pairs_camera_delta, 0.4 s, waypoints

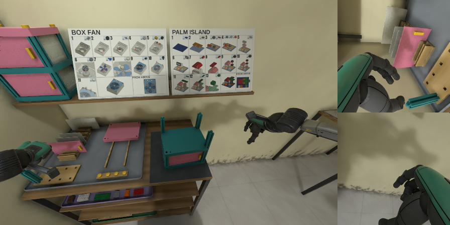R 387 111 569, -7 77 63, 29 -59 76, 44, tips 15 6 125, 15 87 125, 6 43 75, -10 40 66, -21 39 60. L -538 198 473, -64 62 46, 3 61 -79, 30, tips 15 -24 124, 24 -69 125, 7 -70 125, -10 -40 66, -21 -39 60. Base. Head -6 36. Camera 1426, 0 -79 -61

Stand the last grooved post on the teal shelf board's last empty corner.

R: position x=+0 y=+0 z=+0 grip=+1 thumb thumb_x=+0 thumb_y=+0 thumb_z=+0 index index_x=+0 index_y=+1 index_z=+0 middle middle_x=+0 middle_y=+0 middle_z=+0 ring ring_x=+0 ring_y=+0 ring_z=+0 little little_x=+0 little_y=+0 little_z=+0 | L: position x=-68 y=+49 z=+25 rotation rx=+0.0 ry=-3.0 rz=-2.4 grip=+1 thumb thumb_x=+0 thumb_y=+1 thumb_z=+0 index index_x=+0 index_y=+0 index_z=+0 middle middle_x=+0 middle_y=+1 middle_z=-1 ring ring_x=+0 ring_y=+0 ring_z=+0 little little_x=+0 little_y=+0 little_z=+0 | base forward=+0 left=+0 turn_left=+0.0
